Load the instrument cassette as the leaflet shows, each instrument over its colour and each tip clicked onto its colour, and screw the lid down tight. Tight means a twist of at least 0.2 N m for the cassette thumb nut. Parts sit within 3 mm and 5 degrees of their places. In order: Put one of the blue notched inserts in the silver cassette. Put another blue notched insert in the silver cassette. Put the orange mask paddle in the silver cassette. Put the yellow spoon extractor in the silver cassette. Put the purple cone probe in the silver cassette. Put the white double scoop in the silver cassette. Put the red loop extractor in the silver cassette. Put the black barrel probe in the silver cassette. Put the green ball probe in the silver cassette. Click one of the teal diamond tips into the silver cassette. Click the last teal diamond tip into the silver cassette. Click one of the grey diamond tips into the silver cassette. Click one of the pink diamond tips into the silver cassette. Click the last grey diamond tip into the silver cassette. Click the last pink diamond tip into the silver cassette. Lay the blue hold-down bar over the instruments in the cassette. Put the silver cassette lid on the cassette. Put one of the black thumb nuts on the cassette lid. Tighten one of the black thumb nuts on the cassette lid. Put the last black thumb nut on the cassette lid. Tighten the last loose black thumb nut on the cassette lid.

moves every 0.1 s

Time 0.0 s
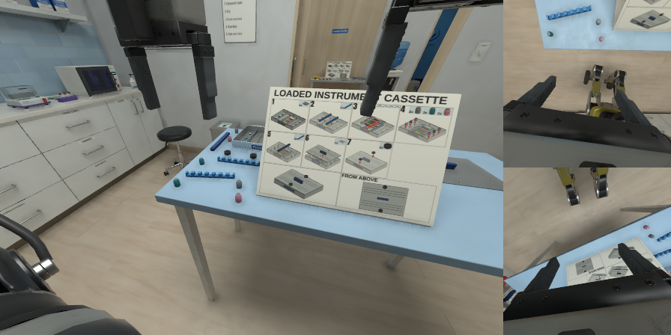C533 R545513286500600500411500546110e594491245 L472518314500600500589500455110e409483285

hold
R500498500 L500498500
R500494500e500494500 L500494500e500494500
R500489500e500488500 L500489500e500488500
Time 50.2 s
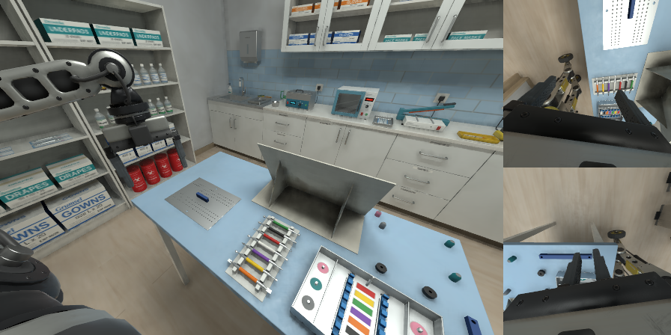C533 R623599235500600500463500407022e615536164 L446562329514599490580495560110e387522286

L519549495493484501500e504539517
Re501501500 L525546492494487502500e509539518
L531543491495489503500e513537521
R501500500 L536539489496491503500e517530522
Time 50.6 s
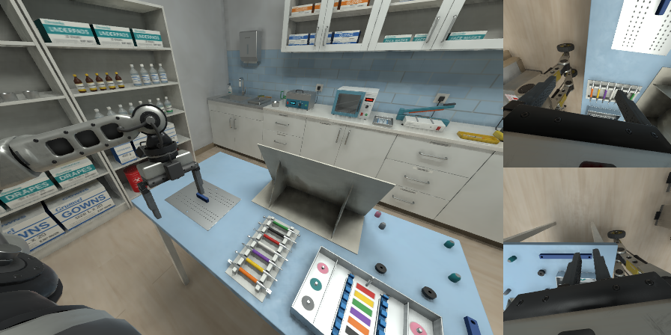C533 R624599235500600500463500407022e615537164 L456583326514598483566504575110e391540294

L538535487498493503500e520526522
L539531484499495504500e522524522
L538527483500496504500e525521522
L537522483502497504500e527516522
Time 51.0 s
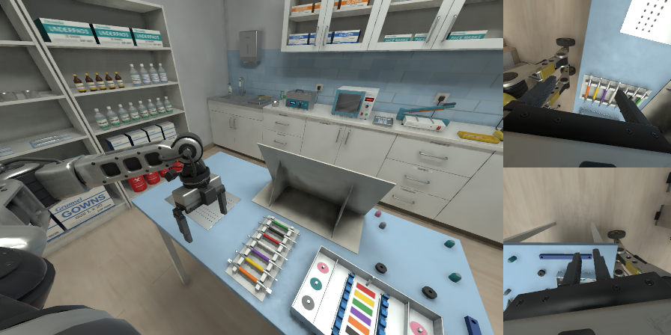C533 R624599235500600500463500407022e615537164 L473597320509598482559509580110e401550304

L535518482503498504500e528512521
L532515482504499503500e528508519
L528513483504499503500e526506517
L524511485505500503500e526503516
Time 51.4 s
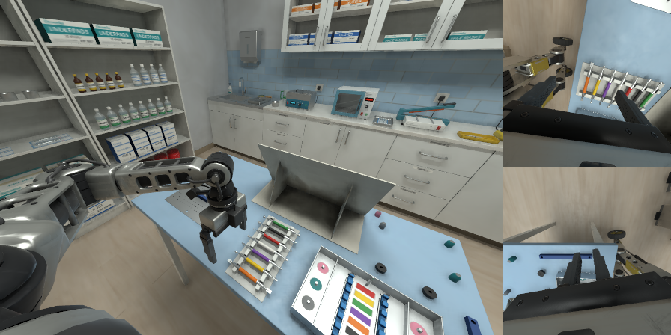C533 R624599235500600500463500407022e615537164 L487604312504599488556508582110e413555313

L521509487505500502500e524500514
L518507488505500501500e521497512
L514506489505501501500e519497510
L510505491504501501500e516498507
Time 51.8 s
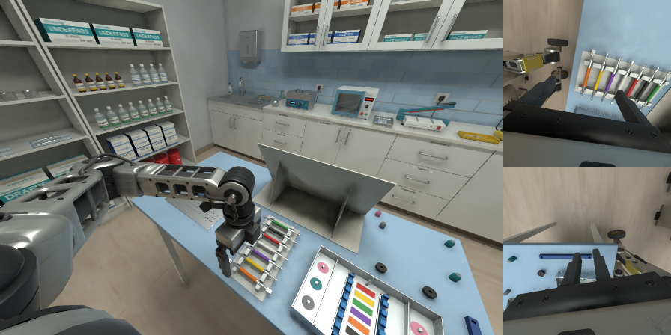C533 R624599235500600500463500407022e615537164 L495607307501600496557503582110e423554318

L508504493503500501500e513500505
L506503495503500501500e509498505
L504502497
L502500499501500500500
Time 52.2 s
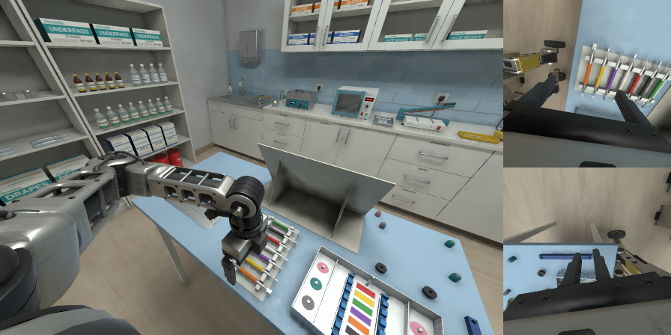C533 R624599235500600500463500407022e615537164 L498609304500600500557500582110e428553320

hold
hold
L500507500500501500460
L500515500500501500460
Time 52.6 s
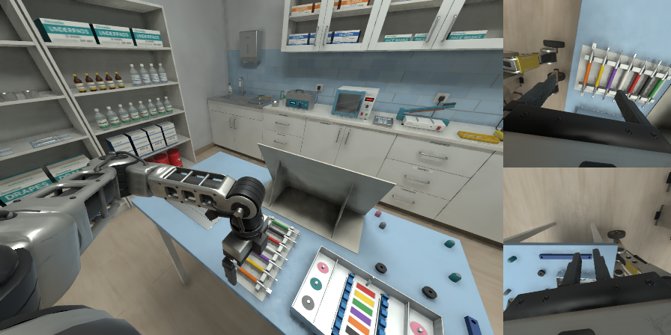C533 R624599235500600500463500407022e615537164 L498610304500600500557500582099e428554320

L500522500500500500460
L499526500500500500460
L500523500500500499466
L500516500
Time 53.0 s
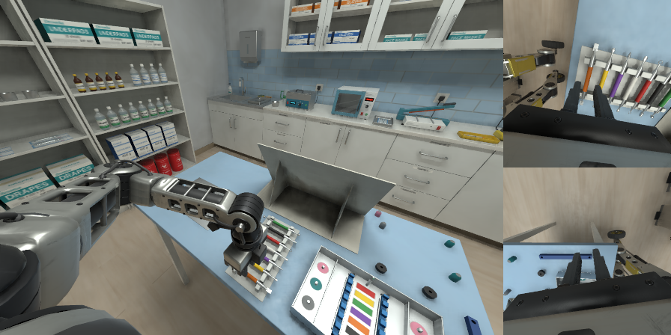C533 R624599235500600500463500407022e615537164 L498620304500600500557500582024e427558319

L500509500500500500500
L500505500
hold
hold
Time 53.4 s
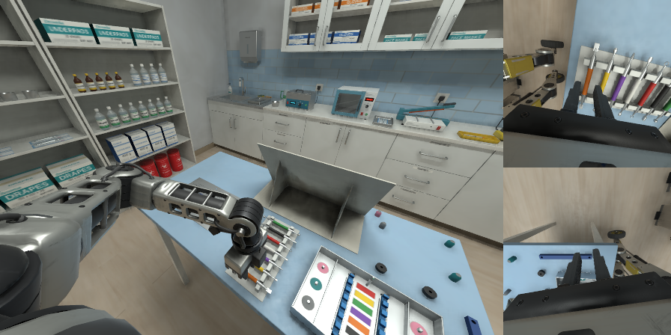C533 R624599235500600500463500407022e615537164 L498622304500600500557500582024e428559318

hold
L500506501
L500513501
L500515500
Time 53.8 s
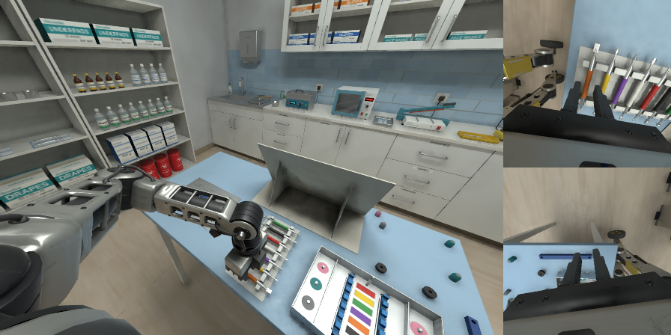C533 R624599235500600500463500407022e615537164 L498626304500600500557500582024e428560318

L500513500
L500510501
L500507500
L500504500
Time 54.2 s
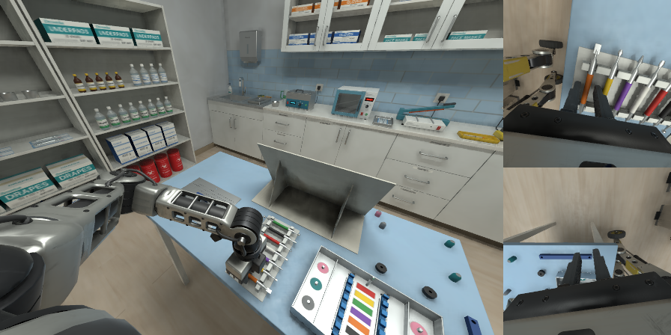C533 R624599235500600500463500407022e615537164 L498630304500600500557500582024e428562317

L500502500
L500501500
hold
L500500500500500500482
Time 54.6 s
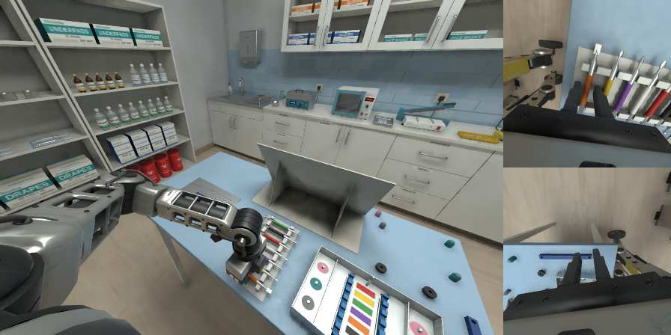C533 R624599235500600500463500407022e615537164 L498630305500600500557500582019e428562317

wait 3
L500500500500500500497
hold
hold
L500492500
L501482500
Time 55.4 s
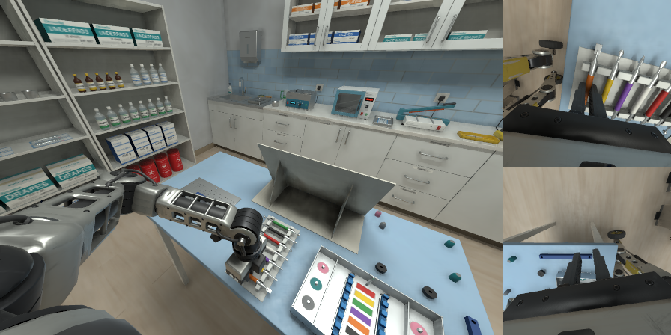C533 R624599235500600500463500407022e615537164 L498629304500600500557500582009e428562317

L502474499
L505470497
L515475494500501500500
L526485490
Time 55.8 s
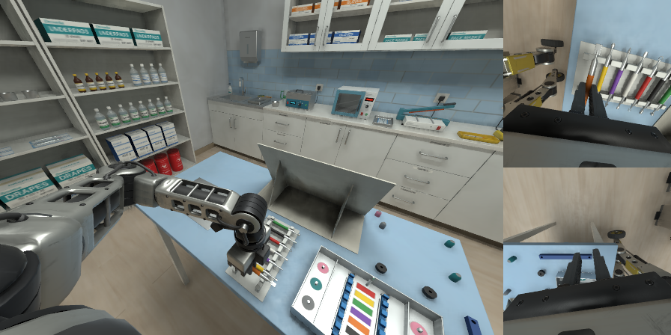C533 R624599235500600500463500407022e615537164 L501618303501600500558500582009e431559320

L538493485e545504509
L548497481500501500500
L554499478500502500500
L556499477500502500500
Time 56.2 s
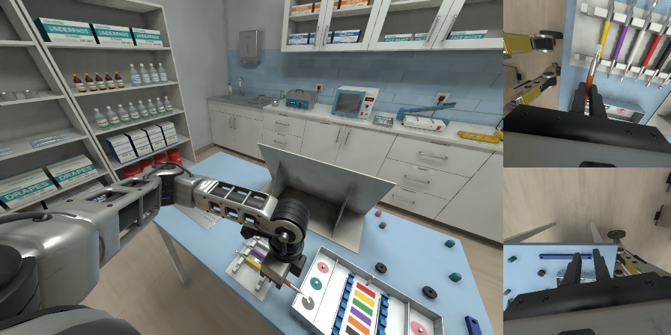C533 R624598235500600500463500407022e615537164 L521616295500600500559500580009e454561322

L556499477
L556500477500502499500
L555500478
L551501479500502499500
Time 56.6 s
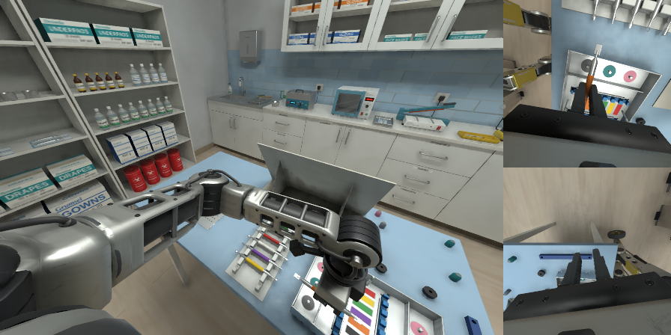C533 R624598235500600500463500407022e615537164 L545615285500600500561500579009e480563316

L544503482
L536505486
L526507491
L516508495500501500500
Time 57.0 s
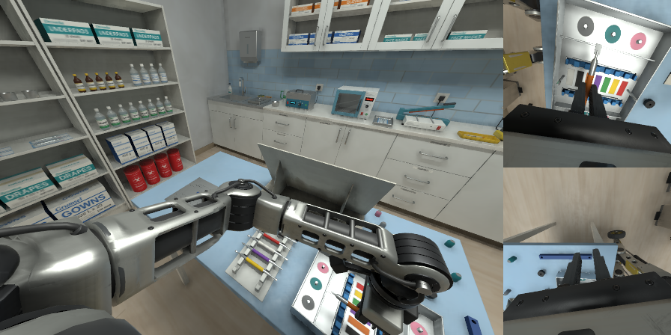C533 R624598235500600500463500407022e615537164 L561617279500600500562500578009e494562307

L508507498
L503505499
hold
hold
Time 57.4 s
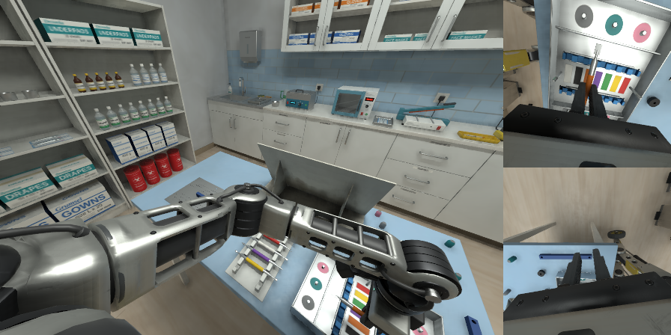C533 R624598235500600500463500407022e615537164 L563620278500600500563500578009e496563305

L500500500
hold
L500501500
L501508501
L501517501501500499500
L501521500
